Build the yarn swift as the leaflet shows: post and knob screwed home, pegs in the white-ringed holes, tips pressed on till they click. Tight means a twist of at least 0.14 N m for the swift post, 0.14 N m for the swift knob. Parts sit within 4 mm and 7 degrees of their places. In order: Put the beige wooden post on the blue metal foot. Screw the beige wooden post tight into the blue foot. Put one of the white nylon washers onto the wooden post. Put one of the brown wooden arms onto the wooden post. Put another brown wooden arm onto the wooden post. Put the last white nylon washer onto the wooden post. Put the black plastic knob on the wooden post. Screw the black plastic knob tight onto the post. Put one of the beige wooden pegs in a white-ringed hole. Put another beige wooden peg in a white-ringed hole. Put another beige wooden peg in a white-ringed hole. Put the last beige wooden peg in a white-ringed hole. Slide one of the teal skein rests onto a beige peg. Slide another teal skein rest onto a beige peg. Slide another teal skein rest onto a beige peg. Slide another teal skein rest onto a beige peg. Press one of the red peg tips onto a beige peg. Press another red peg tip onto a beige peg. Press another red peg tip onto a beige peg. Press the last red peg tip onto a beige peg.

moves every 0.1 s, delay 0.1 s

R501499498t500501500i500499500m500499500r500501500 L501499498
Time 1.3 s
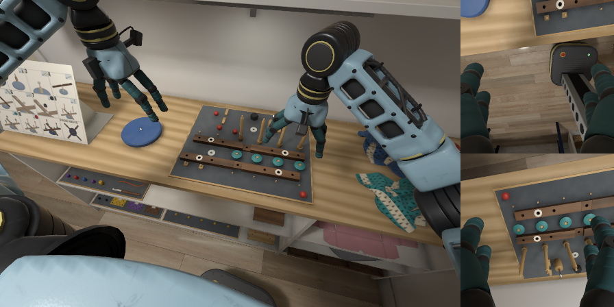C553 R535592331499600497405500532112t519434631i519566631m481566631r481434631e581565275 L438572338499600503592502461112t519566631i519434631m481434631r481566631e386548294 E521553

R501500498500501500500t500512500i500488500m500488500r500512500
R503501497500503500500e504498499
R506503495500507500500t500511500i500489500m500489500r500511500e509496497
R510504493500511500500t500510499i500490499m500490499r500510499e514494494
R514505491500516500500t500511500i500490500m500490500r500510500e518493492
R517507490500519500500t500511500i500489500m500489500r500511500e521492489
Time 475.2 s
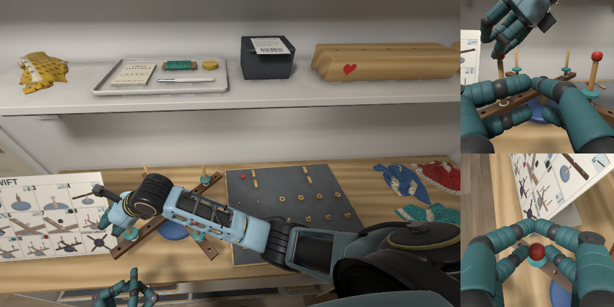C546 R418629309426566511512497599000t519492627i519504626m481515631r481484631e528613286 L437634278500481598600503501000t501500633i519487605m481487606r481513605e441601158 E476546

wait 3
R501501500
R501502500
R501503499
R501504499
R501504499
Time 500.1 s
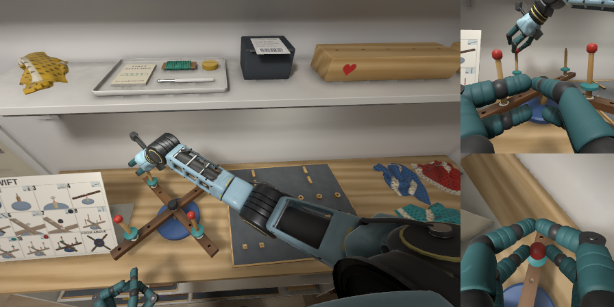C546 R419632362435565539550497587000t519492628i519505627m481516631r481485631e517598300 L437634278500481598600503501000t501500633i519487605m481487606r481513605e440601158 E476546

R501490499
R501489499
R501489499
R502491499
R502493499
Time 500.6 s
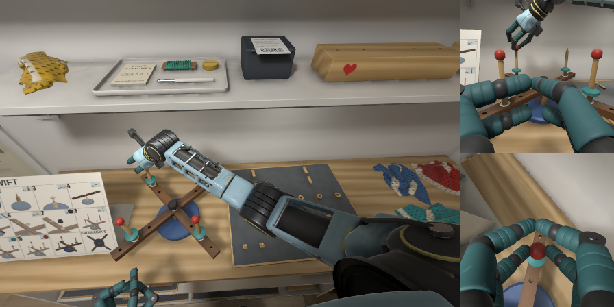C546 R426627363436566540550497586000t519492628i519505627m481516631r481485631e523596300 L443632279500481598600503500000t501500633i519487605m481487606r481513605e446599158 E476546

hold
hold
hold
hold
R501501499
R501503499
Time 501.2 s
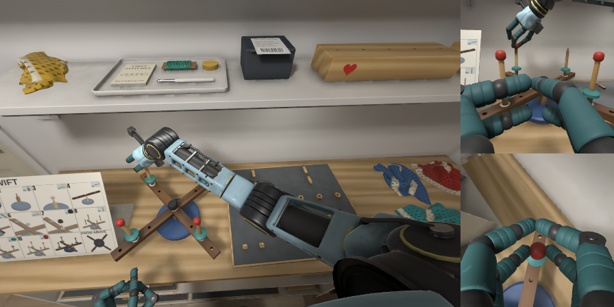C546 R426626363436566540550497586000t519492628i519505627m481516631r481485631e524596300 L443632279500481598600503500000t501500633i519487605m481487606r481513605e446599158 E476546

hold
hold
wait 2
Rt500501499i500497499m500483493
Rt500496501i500503501m500489496r500510496
Rt500487503i500514504m500502499r500497499
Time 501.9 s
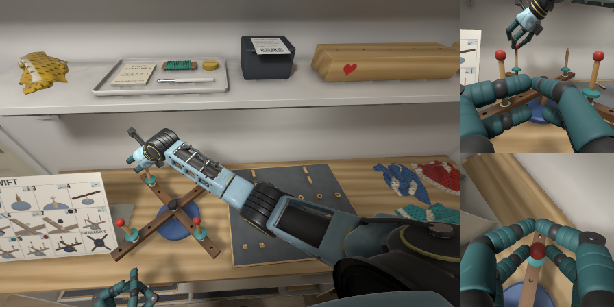C546 R426627363436566540550497586000t519492628i519505627m481516631r481485631e524596300 L443632279500481598600503500000t501500633i519487605m481487606r481513605e446599158 E476546

Rt500482503i500522504m500511500r500488500
Rt500484502i500520503m500512500r500487500
Rm500511500
Ri500506501m500505500r500495500
hold
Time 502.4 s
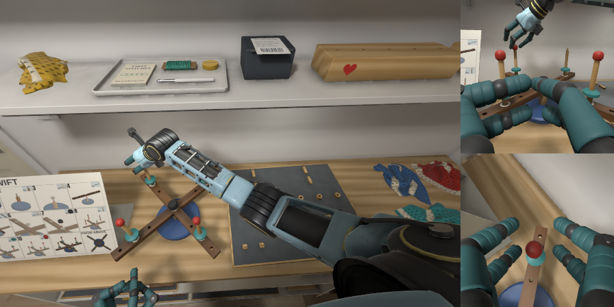C546 R426627363436566540550497586037t519473631i519526631m481528631r481472631e524596300 L443632279500481598600503500000t501500633i519487605m481487606r481513605e446599158 E476546

hold
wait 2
R505498498
R509496495
R518493489
R527490483
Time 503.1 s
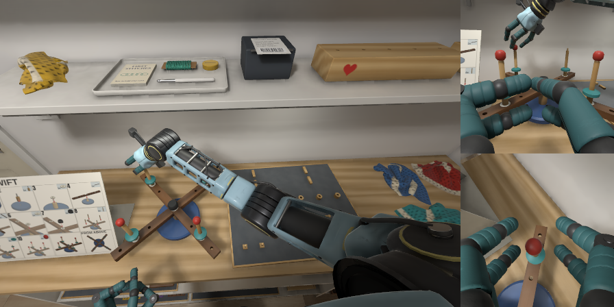C546 R427626362436566540550497586039t519472631i519528631m481528631r481472631e525597300 L443632279500481598600503500000t501500633i519487605m481487606r481513605e446599158 E476546

R536491478500502500500
R543494475500503500500
R548497473500505500500e541527485
R550499471500506500500
R552500471500506500500
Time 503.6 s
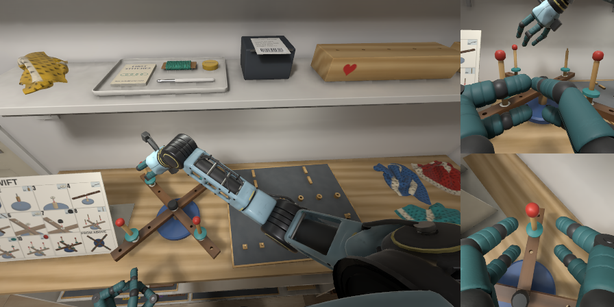C546 R440624355437565542553497585039t519472631i519528631m481528631r481472631e536606296 L443632279501481598600503500000t501500633i519487605m481487606r481513605e446599159 E476546

R552500472499506499500
R552500475499507499500
R552500479499507499500
R553501483500507499500e542510482
R554501488500508500500
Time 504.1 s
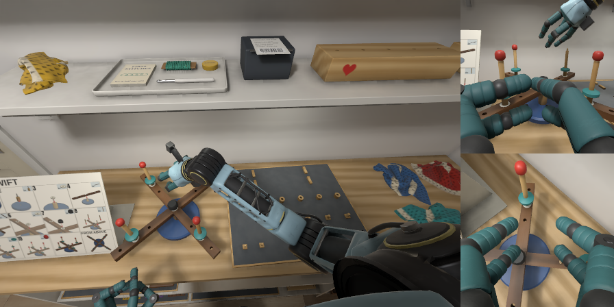C546 R455625344441565547560497580039t519472631i519528631m481528631r481472631e546616288 L437634278500481598600503501000t501500633i519487605m481487606r481513605e440601158 E476546

R553503492500509500500
R553506495500510500500
R553509498500510499500
R554512500500511499500
R554514502500511499500e541495477
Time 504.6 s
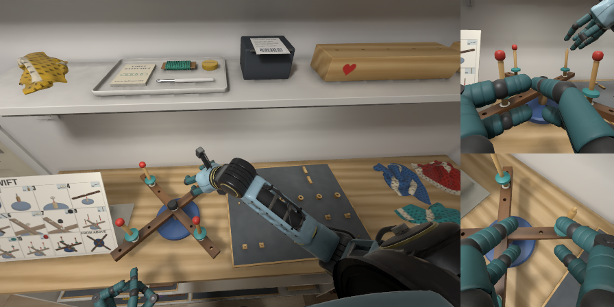C546 R475627341446565554569498572039t519472631i519528631m481528631r481472631e562619280 L437634278500481598600503501000t501500633i519487605m481487606r481513605e440601158 E476546

R554516504500511500500
R554518505500511499500
R553520505500511500500
R553522505500511499500
R553522505500511499500e533487472
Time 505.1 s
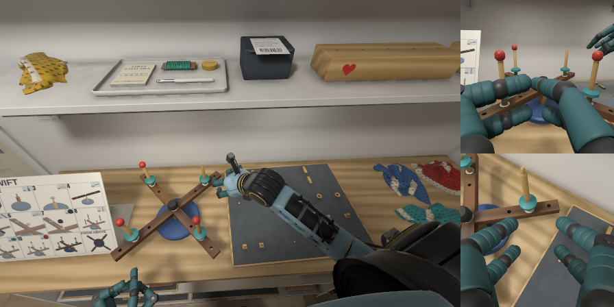C546 R494633343454565560578498563039t519472631i519528631m481528631r481472631e577616270 L437634278500481598600503501000t501500633i519487605m481487606r481513605e440601158 E476546

R554522505500511499500
R554522505500511499500
R555521505500511500500
R555521504500511499500e522483471
R555519501501511499500
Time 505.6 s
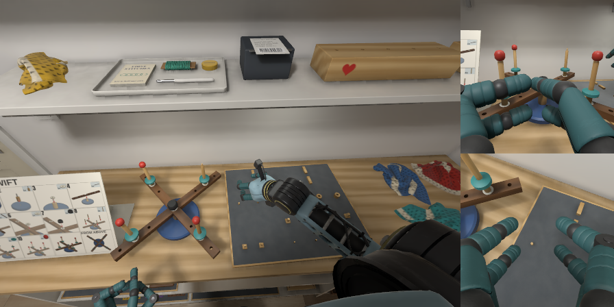C546 R516642345464566566587498550039t519472631i519528631m481528631r481472631e589611259 L437634278500481598600503501000t501500633i519487605m481487606r481513605e440601158 E476546

R554517499501512499500
R553515497500512500500e515484470
R553513495500511499500
R554511493500511499500
R554511491500511499500
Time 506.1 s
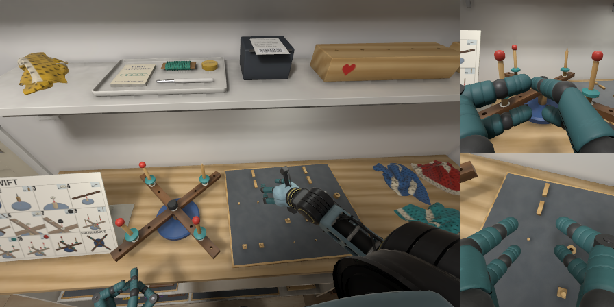C546 R537649345474566571593498537039t519472631i519528631m481528631r481472631e596604248 L437634278500481598600503501000t501500633i519487605m481487606r481513605e440601158 E476546

R555510489500511499500
R555510488500511499500e506480469
R555509487500511499500
R555509487501511500500
R555509486501511500500
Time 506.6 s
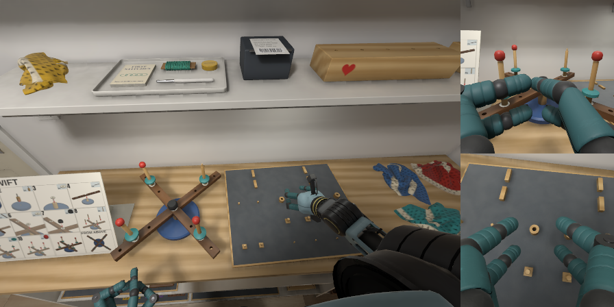C547 R561653340483566573597498525039t519472631i519528631m481528631r481472631e604597235 L441634278500481598600503500000t501500633i519487605m481487606r481513605e444602158 E476546

R554509485500511500500
R554509484500511499500
R554509483500511499500e494489476
R553509482500511499500e488495475
R552510481500511499500e483499476
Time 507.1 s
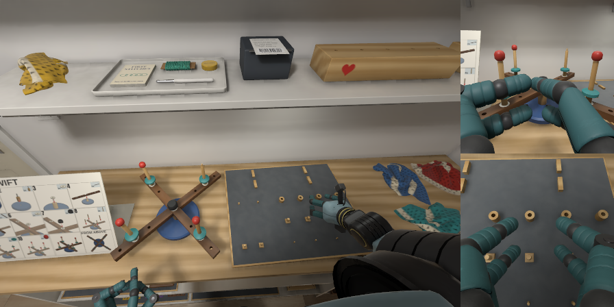C547 R585657333494566575600498510039t519472631i519528631m481528631r481472631e604590225 L441634278500481598600503500000t501500633i519487605m481487606r481513605e444602158 E476546

R550510481500511499500e480503477
R548511480500511499500e479505479
R548512477500512500500e476507479
R548512472500512500500e473508479
R548513465500513500500e470507478
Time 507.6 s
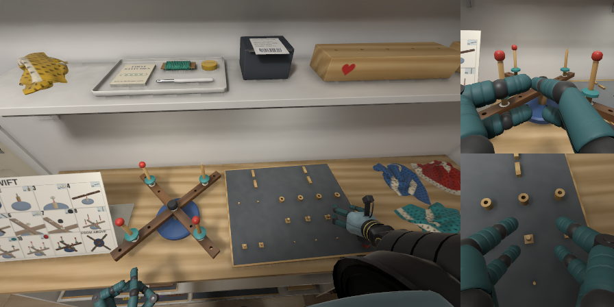C546 R599660327505566575600498495039t519472631i519528631m481528631r481472631e593590218 L437634278500481598600503501000t501500633i519487605m481487606r481513605e440601159 E476546

R547515460500513499500e469506478
R541517460500514499500e467510482
R533520465500513499500e465516488
R522525477500510499500e469522496
R511529487500507500500
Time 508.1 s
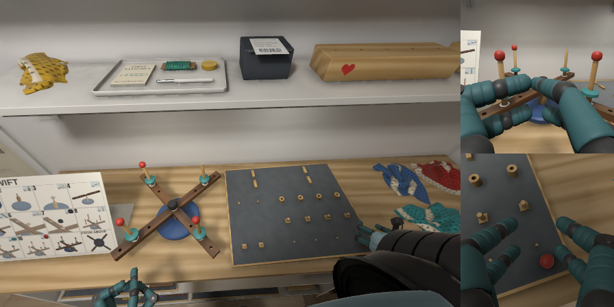C546 R616666313518565574598498479039t519472631i519528631m481528631r481472631e582592211 L437634278500481598600503501000t501500633i519487605m481487606r481513605e440601159 E476546

R504528495
R501523498
R500515499
hold
hold
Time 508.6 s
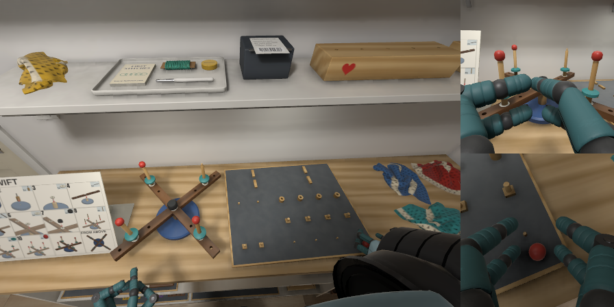C546 R618675310521565573597498474039t519472631i519528631m481528631r481472631e577598212 L437634278500481598600503501000t501500633i519487605m481487606r481513605e440601158 E476546

hold
hold
hold
R499500501
R498500502
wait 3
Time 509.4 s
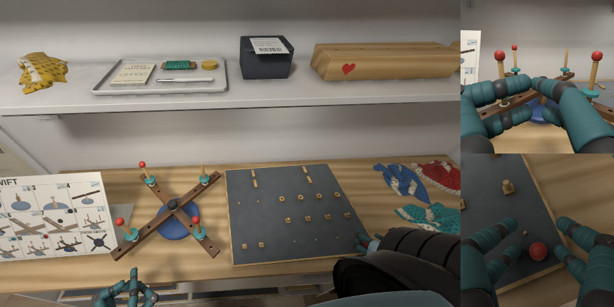C546 R618676311521565573597498474039t519472631i519528631m481528631r481472631e577598213 L437634278500481598600503501000t501500633i519487605m481487606r481513605e440601158 E476546

hold
R499501500t500502500i500495499m500496500r500504500
R500503501t500511498i500482495m500483496r500517496
Rt500504500i500493499m500494499r500506499
Rt500513497i500481494m500481494r500519494
Rt500497501i500507502m500505502r500495502
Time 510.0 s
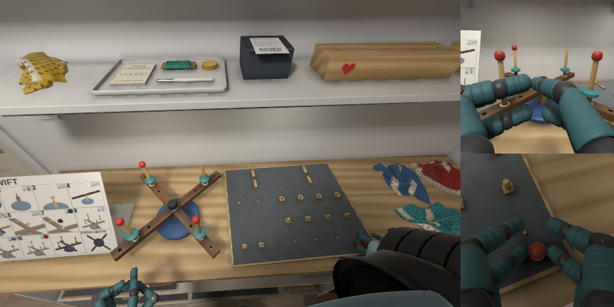C546 R618676311521565573597498474022t519479630i519517629m481519629r481481629e577599213 L437634278500481598600503501000t501500633i519487605m481487606r481513605e440601158 E476546

Rm500506502r500494502
Rm500509503r500491503
Rm500505501r500495501
Rt500505500i500496500m500496500r500504500
Rt500510501i500490501r500510500
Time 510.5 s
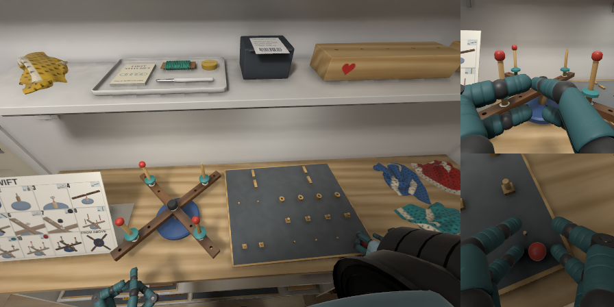C546 R618676311521566573597498474031t519476631i519523631m481524631r481476631e577599213 L437634278500481598600503501000t501500633i519487605m481487606r481513605e440601158 E476546

Rt500509500i500491500r500510500
Rt500505500i500495500m500495500r500505500
Rt500502500i500497500m500495500r500504500
Rt500504499i500495498m500494498r500506498
Rt500508497i500488495m500487495r500513495
Rt500511495i500483492m500482492r500519491
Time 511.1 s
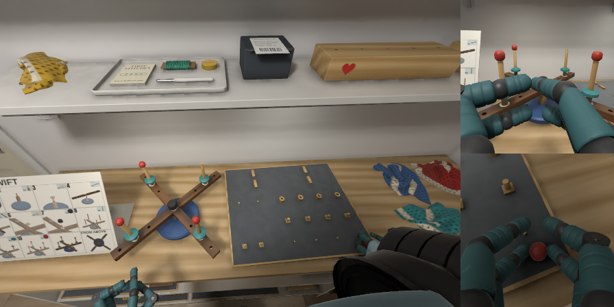C546 R618676311521565573597498474012t519486631i519514631m481519632r481483632e577599213 L437634278500481598600503501000t501500633i519487605m481487606r481513605e440601158 E476546

Rt500498501i500503502m500495500r500503500
Rm500495501
Rm500494500r500503500
Rt500497501i500504501m500492499
Ri500502500m500492498r500506498
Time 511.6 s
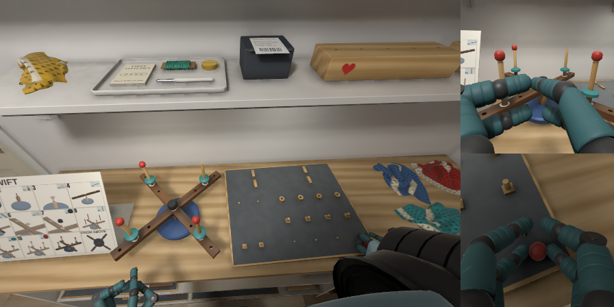C546 R618676311521565573597498474008t519488631i519512631m481518632r481483632e577599213 L437634278500481598600503501000t501500633i519487605m481487606r481513605e440601158 E476546

Rm500492498
Rm500491498r500507498
Rm500491497r500508498
Rm500490497r500508497
Rm500490496r500509497
Rm500489496r500510497
R499499500
R499495500m500488495r500511496
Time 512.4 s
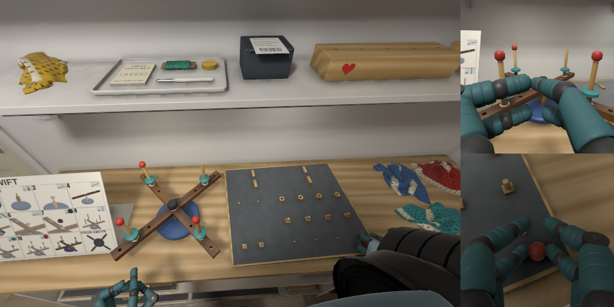C546 R618676311521566573597498474011t519486631i519514631m481516632r481483632e577599213 L437634278500481598600503501000t501500633i519487605m481487606r481513605e440601159 E476546

R499490500r500512496
R499481501m500488495
R498473502500499499500m500487495r500513495
R493469508500495499500r500514495e495496495
R486470516500492499500m500487495r500514494e492504500
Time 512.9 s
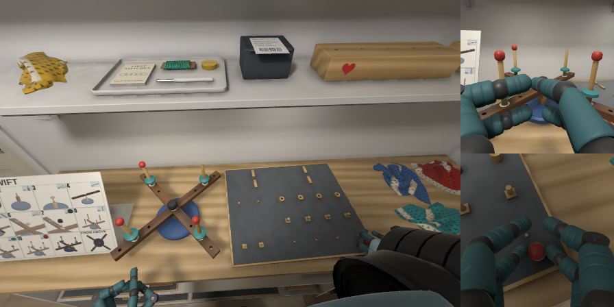C546 R618672311521566573597498474011t519486631i519514631m481516632r481483632e576598211 L437634278500481598600503501000t501500633i519487605m481487606r481513605e440601158 E476546

R475473527500489500500m500486494r500515494e489513507
R465476535500488500500
R457479538500487500500m500485494r500516494
R453482537500487500500
R453484531500488500500r500517493
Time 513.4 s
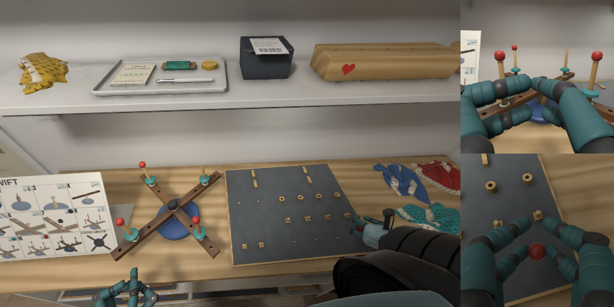C546 R608662320512566574599497487011t519486631i519514631m481516632r481483632e573602213 L437634279500481598600503501000t501500633i519487605m481487606r481513605e440601159 E476546

R453485525500489500500m500484494
R453487520500489500500m500484493r500518493
R451489518500489500500m500483493
R450490516500489500500r500519492
R449491516500490500500
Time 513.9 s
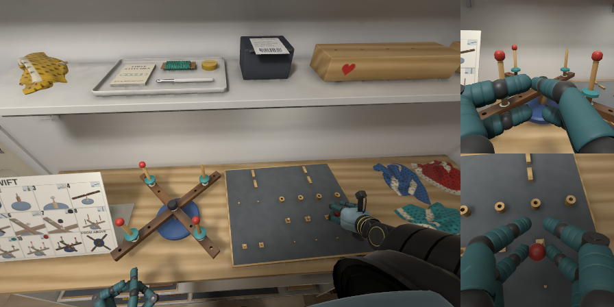C546 R590656330501566575600497502011t519486631i519514631m481516632r481484632e571606217 L437634278500481598600503501000t501500633i519487605m481487606r481513605e440601158 E476546

R448492515500490500500m500482493
R446493514500490500500r500520492
R445493514500489501500m500481492
R445493513500489501500r500521491e498508512
R445493513500489501500
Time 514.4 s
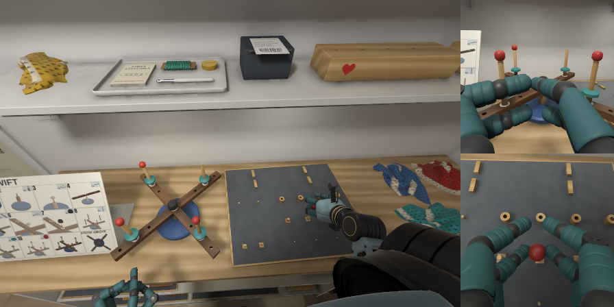C546 R570654336491566575599496515011t519486631i519514631m481516632r481484632e566610221 L437634278500481598600503501000t501500633i519487605m481487606r481513605e440601158 E476546

R445493513500490500500m500480492r500521491
R445492512500490500500e493511517
R445491512500490500500m500479491r500522490
R447490513500489501500
R448489513500489501500
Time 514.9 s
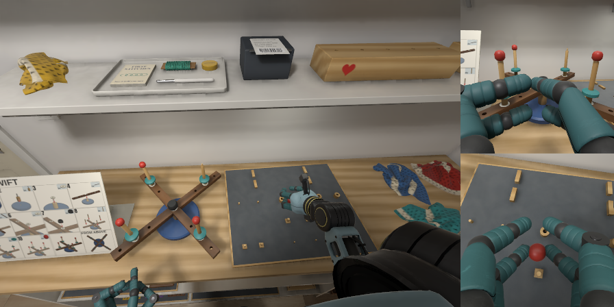C546 R548651341481566573596496528011t519486631i519514631m481516632r481484632e564614227 L437634278500481598600503501000t501500633i519487605m481487606r481513605e440601158 E476546

R449488514500490501500m500478491r500523490
R450485514500491500500m500478490
R451481514500492500500m500477490
R453477513500492500500r500524489
R454473513500492501500
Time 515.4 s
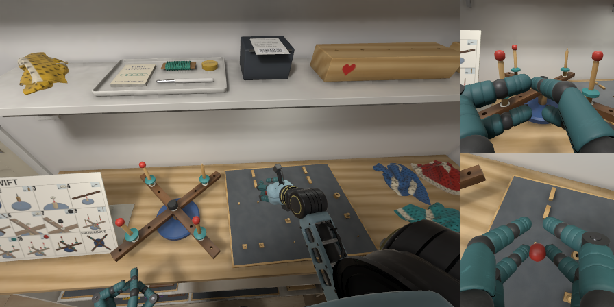C546 R529646346472566570591496540011t519486631i519514631m481516632r481485632e559619236 L437634278500481598600503501000t501500633i519487605m481487606r481513605e440601158 E476546

R455471513500492501500m500476489
R455469513500493500500
R454469512500493500500m500475489r500525489
R454470512500493500500
R454473512500493500500m500475488r500525488
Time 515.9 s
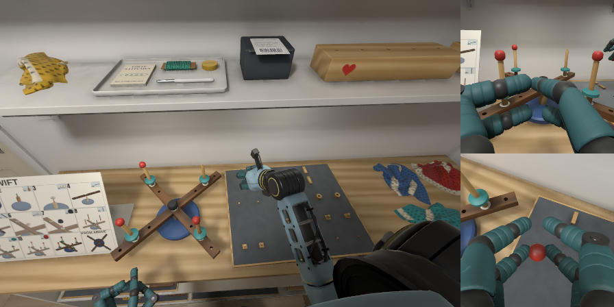C546 R511635351465566566587497549011t519486631i519514631m481516632r481485631e551623249 L437634278500481598600503501000t501500633i519487605m481487606r481513605e440601158 E476546

R453476511501493501500m500474488
R452480510501493501500r500526488e478498533
R450483510500492501500
R449486509500492500500m500473487r500526487
R452490508500492500500
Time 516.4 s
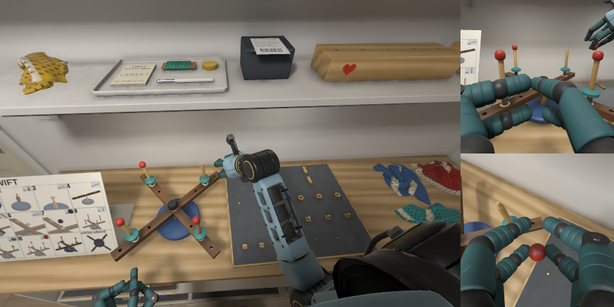C546 R493627356459566563582497557011t519486631i519514631m481516632r481485632e542623262 L437634278500481598600503501000t501500633i519487605m481487606r481513605e440601158 E476546

R456493507500493500500
R466495505501494501500m500472486r500527486
R476496503
R487498501
Rm500471486
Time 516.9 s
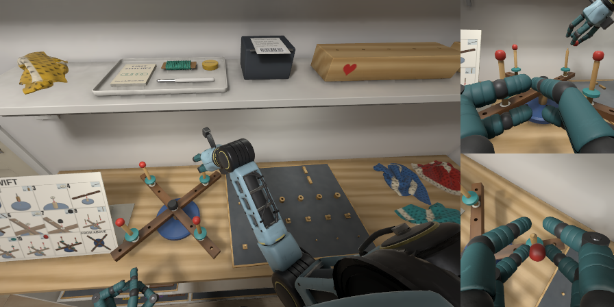C546 R476624359454566559577497564011t519486631i519514631m481516632r481485632e534621270 L437634278500481598600503501000t501500633i519487605m481487606r481513605e441601158 E476546

Rm500471485r500528486
Rr500528485
Rm500470485
Rm500470484
hold
Rr500529484
R501499499m500469484
R502499498m500469483
hold
Rm500468483r500530483
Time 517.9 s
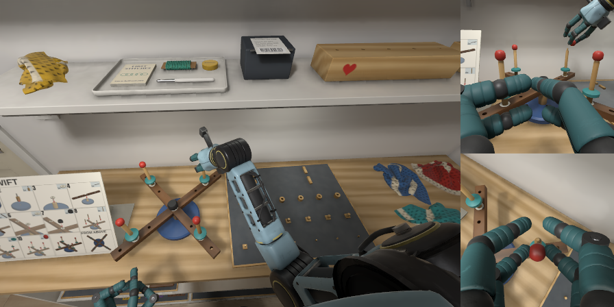C546 R475623359453565559577497564011t519486631i519514631m481516632r481485632e533620270 L437634278500481598600503501000t501500633i519487605m481487606r481513605e440601158 E476546

hold
Rm500468482
hold
Rm500467482
R500500500m500467481r500531482
R500500501
R498500503
R497500505m500466481
R495500507m500466480r500531481
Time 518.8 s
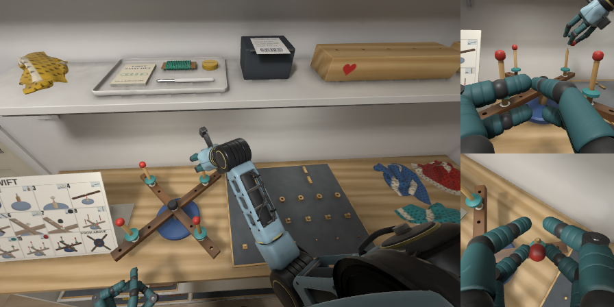C546 R475624359453566559577497564011t519486631i519514631m481515632r481485632e533620270 L437634278500481598600503501000t501500633i519487605m481487606r481513605e440601158 E476546

R495501509
R494502509r500532481
R495503508m500465480
R496504506m500465479r500532481
R498504504500500500500
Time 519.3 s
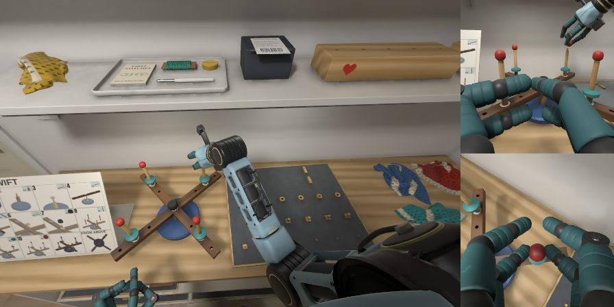C546 R472624362453566559577497564011t519486631i519514631m481515632r481485631e532619273 L437634278500481598600503501000t501500633i519487605m481487606r481513605e440601158 E476546

hold
Rm500464478r500533480
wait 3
R500500499m500463477
R500501499r500534480
R500502499
R500502499r500534479
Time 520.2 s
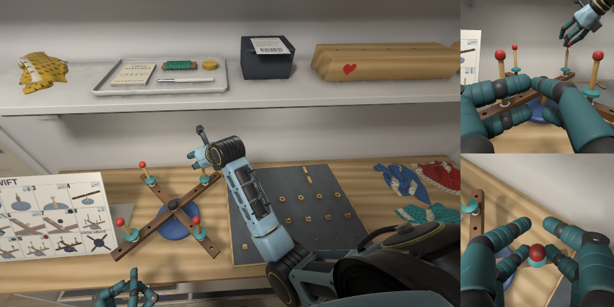C546 R472626363453566559577497564011t519486631i519514631m481515632r481485631e531619273 L437634278500481598600503501000t501500633i519487605m481487606r481513605e440601158 E476546

R500503499
R501503499r500535479
R501503499
R501503500
R501504500
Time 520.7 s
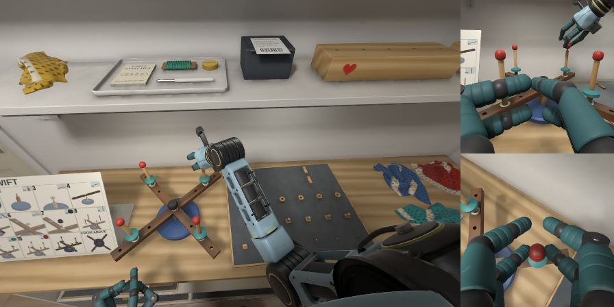C546 R471627363453566559577497564011t519486631i519514631m481515632r481485631e531619273 L437634278500481598600503501000t501500633i519487605m481487606r481513605e440601158 E476546

R501504500r500535478
R501504499
R501503499r500536478
hold
hold
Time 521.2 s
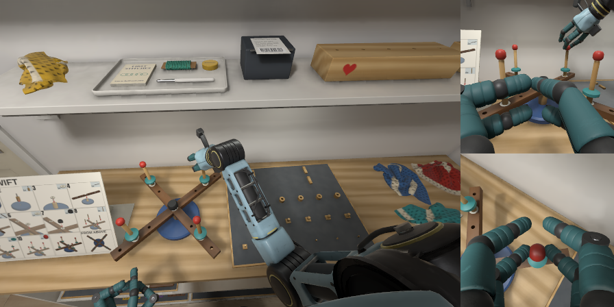C546 R471629363453566559577497564011t519486631i519514631m481515632r481485631e532619272 L437634278500481598600503501000t501500633i519487605m481487606r481513605e440601158 E476546

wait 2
R501501500
R501503499
R501504499
R501504499r500536477
R500504500
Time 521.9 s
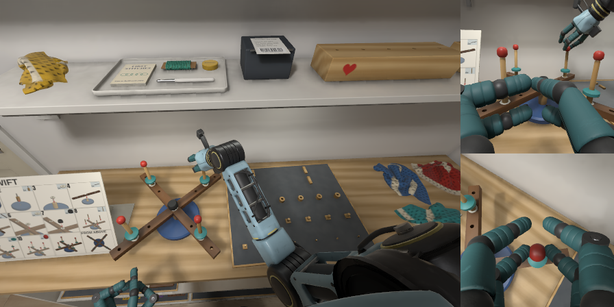C546 R472629363453566559577497564011t519486631i519514631m481515632r481485631e532620272 L437634278500481598600503501000t501500633i519487605m481487606r481513605e440601158 E476546

R500504500
R501505500
R501505499
R501505499
R501505499
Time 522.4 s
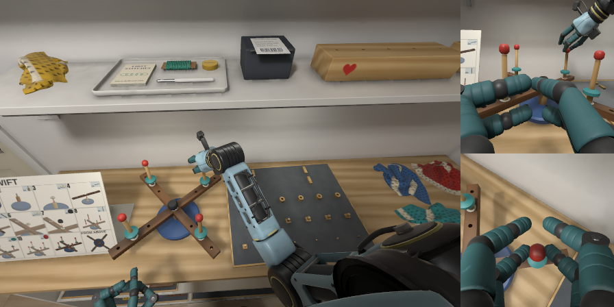C546 R471631364453566559577497564011t519486631i519514631m481515632r481485631e532620272 L437634278500481598600503501000t501500633i519487605m481487606r481513605e440601158 E476546

R500506499
R500506500
hold
hold
hold
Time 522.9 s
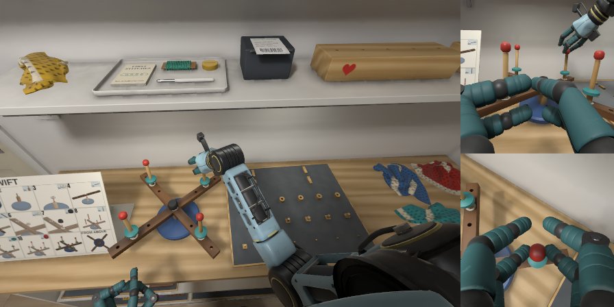C546 R471632364453565559577497564011t519486631i519514631m481516632r481485631e532620272 L437634278500481598600503501000t501500633i519487605m481487606r481513605e440601158 E476546

R501502500
R501500500
R501497500r500536478
R500495500
R500493500
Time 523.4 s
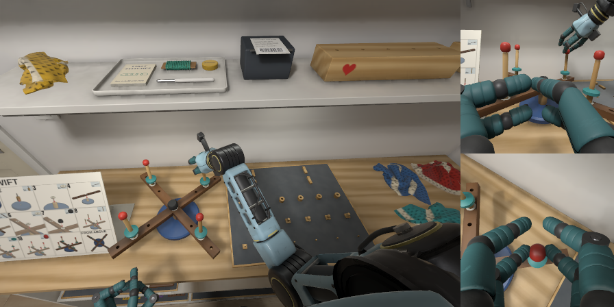C546 R471632364453566559577497564011t519486631i519514631m481516632r481485631e532620272 L437634278500481598600503501000t501500633i519487605m481487606r481513605e440601158 E476546

R500492500
R501491500
R501491500
R501491499
R501493499
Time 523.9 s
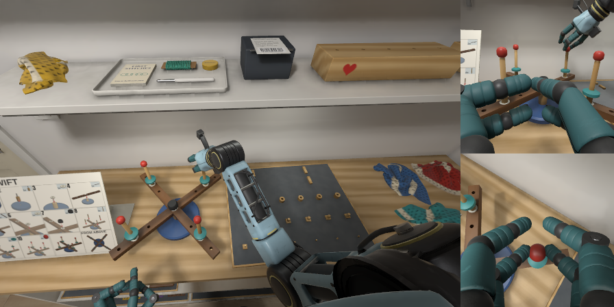C546 R471629363453566559577497564011t519486631i519514631m481515632r481485631e532620272 L437634278500481598600503501000t501500633i519487605m481487606r481513605e440601158 E476546

R501495499
hold
hold
hold
hold
